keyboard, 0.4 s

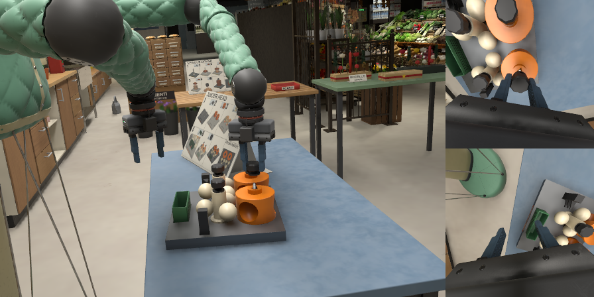R -233 338 1177, 0 100 0, 84 0 55, 62. L 53 362 1088, 0 100 0, 93 0 -37, 34. Base. Camera 1354, -2 27 96, 100 8 0

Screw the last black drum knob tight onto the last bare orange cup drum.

L> a2 f5 s7 q2 x33
